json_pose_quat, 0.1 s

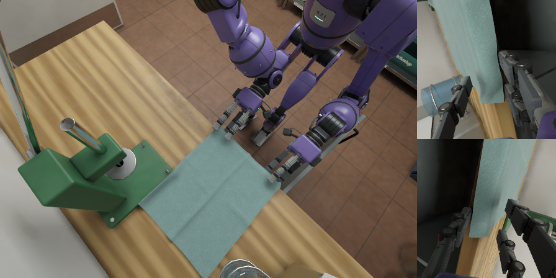R 568 39 906, 91 6 -41, 41 3 91, 50. L 568 269 906, 90 -4 -44, -44 3 -90, 50. Camera 855 180 1605, -29 -21 -93, -71 70 7
{"right": {"position": [0.568, 0.039, 0.906], "rotation": [0.370, 0.573, 0.614, 0.397], "gripper": 0.050}, "left": {"position": [0.568, 0.269, 0.906], "rotation": [0.365, -0.584, 0.616, -0.381], "gripper": 0.050}}

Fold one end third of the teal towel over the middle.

{"right": {"position": [0.568, 0.039, 0.915]}, "left": {"position": [0.568, 0.269, 0.915], "rotation": [0.366, -0.584, 0.616, -0.382]}}
